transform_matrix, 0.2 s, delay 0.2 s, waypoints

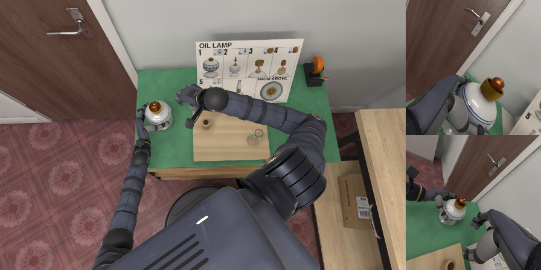R 447 -235 931, 2 -2 -100, 97 23 1, 54, tips 15 12 125, 24 81 126, 7 81 125, -10 41 65, -22 39 60. L 556 -131 807, 20 -94 -26, -98 -21 0, 96, tips 16 17 119, 22 -105 123, 5 -107 124, -12 -106 122, -28 -104 103. Base. Camera 132 -56 1753, 23 -18 -96, -61 -79 0
right matrix: -0.227 0.974 0.019 0.447 0.974 0.228 -0.017 -0.235 -0.021 0.014 -1.000 0.931; gripper: 0.054; thumb: 0.015 0.012 0.125; index: 0.024 0.081 0.126; middle: 0.007 0.081 0.125; ring: -0.010 0.041 0.065; little: -0.022 0.039 0.060
left matrix: 0.057 -0.977 0.204 0.556 -0.254 -0.212 -0.944 -0.131 0.966 0.002 -0.260 0.807; gripper: 0.096; thumb: 0.016 0.017 0.119; index: 0.022 -0.105 0.123; middle: 0.005 -0.107 0.124; ring: -0.012 -0.106 0.122; little: -0.028 -0.104 0.103
base: 0.000 0.000 0.000

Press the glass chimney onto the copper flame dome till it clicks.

right matrix: -0.259 0.966 0.023 0.408 0.965 0.260 -0.031 -0.269 -0.036 0.014 -0.999 0.924; ring: -0.010 0.040 0.066; little: -0.021 0.039 0.060
left matrix: 0.051 -0.977 0.209 0.557 -0.253 -0.215 -0.943 -0.131 0.966 -0.005 -0.258 0.806; gripper: 0.093; thumb: 0.014 0.012 0.121; index: 0.021 -0.096 0.126; middle: 0.005 -0.105 0.124; ring: -0.012 -0.106 0.121; little: -0.028 -0.104 0.102
base: 0.000 0.000 0.001
